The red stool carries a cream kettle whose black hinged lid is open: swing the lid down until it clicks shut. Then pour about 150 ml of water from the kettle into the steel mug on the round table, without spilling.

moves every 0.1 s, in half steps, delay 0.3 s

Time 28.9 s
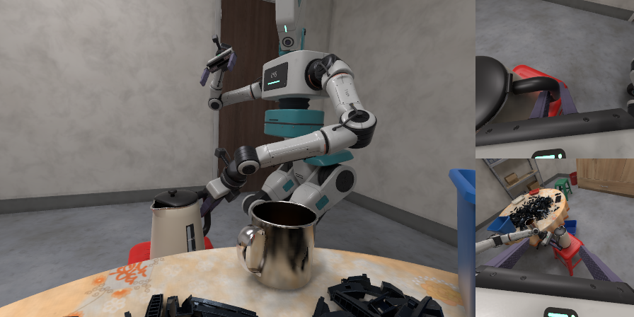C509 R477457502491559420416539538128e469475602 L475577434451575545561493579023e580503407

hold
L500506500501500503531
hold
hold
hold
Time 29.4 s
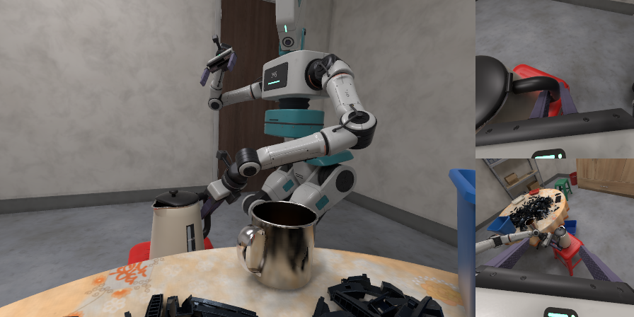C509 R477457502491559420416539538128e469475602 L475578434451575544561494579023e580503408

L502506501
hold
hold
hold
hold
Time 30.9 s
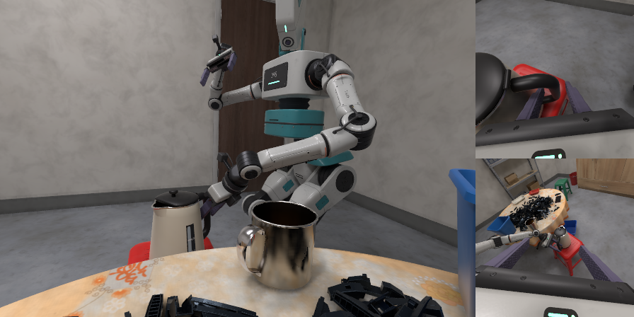C509 R477457502491559420416539538128e469475602 L476579434450575544561494579054e580504408

L522466480
L528454474
L533446471
L536436470
L536432468
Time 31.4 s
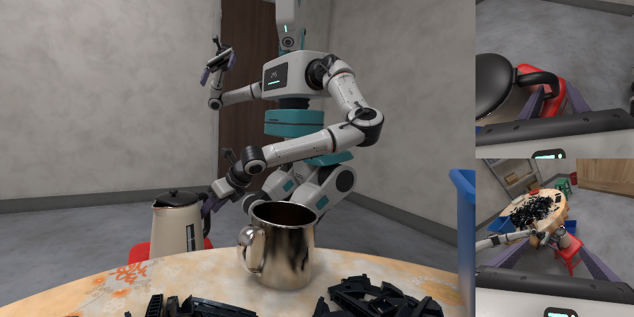C509 R477457502491559420416539538128e469475602 L480573431450575544561494579054e586498404

L531436471
L527442476
L521456482
L515472488
L506488496
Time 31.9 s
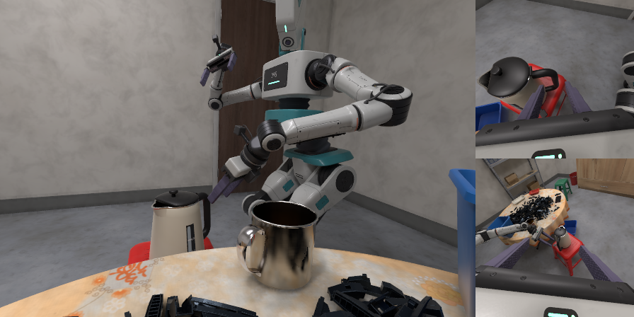C509 R477457502491559420416539538128e469475602 L489555422450575544561494579054e596484397

L501496498
hold
L500500500
hold
hold
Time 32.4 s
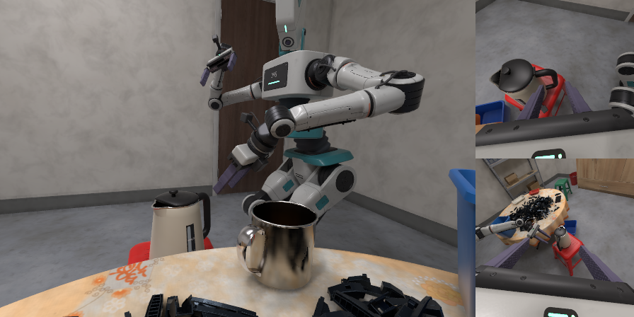C509 R477457502491559420416539538128e469475602 L492550420450575544561494579054e598480396

hold
hold
hold
hold
hold
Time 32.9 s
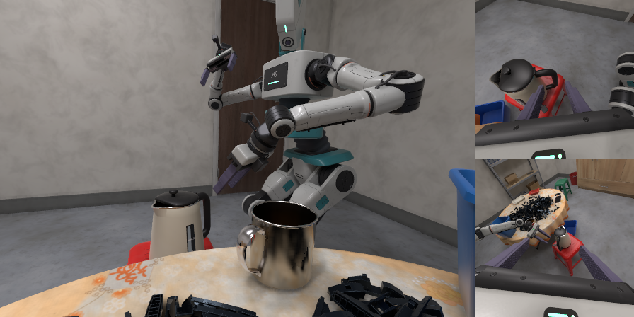C509 R477457502491559420416539538128e469475602 L492550420450575544561494579054e598480396

hold
hold
hold
hold
hold
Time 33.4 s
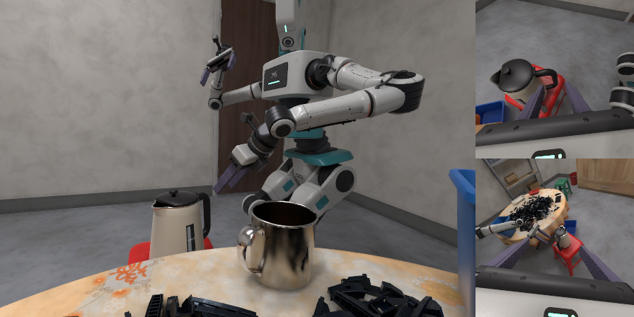C509 R477457502491559420416539538128e469475602 L492550420450575544561494579054e598480396

hold
hold
hold
hold
hold
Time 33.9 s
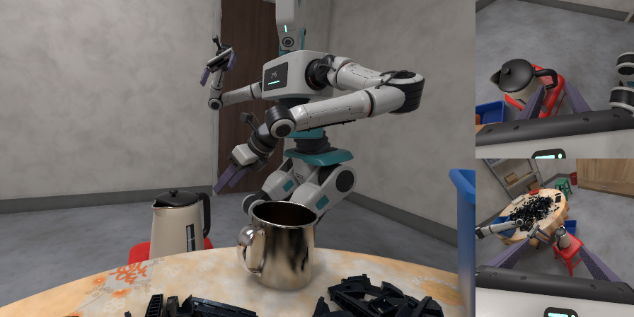C509 R477457502491559420416539538128e469475602 L492550420450575544561494579054e598480396

done
